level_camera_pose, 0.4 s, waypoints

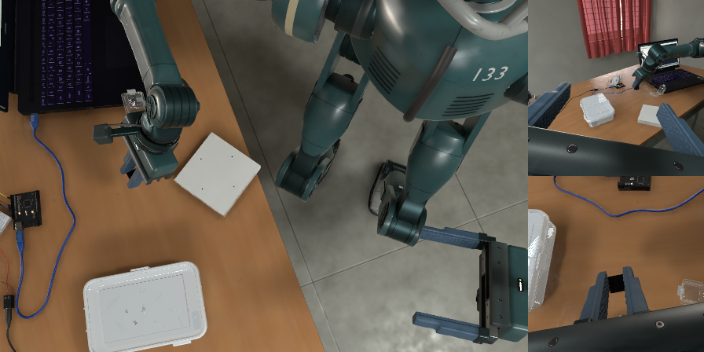R -233 896 244, -47 84 -27, -48 2 88, 19. L 209 682 54, -97 7 21, 22 32 92, 110. Camera 1757, 0 97 26, 100 0 0
R442724311453584473452502588019 L552671264403507521522532592110

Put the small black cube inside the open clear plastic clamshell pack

R438729341448585494488500599015
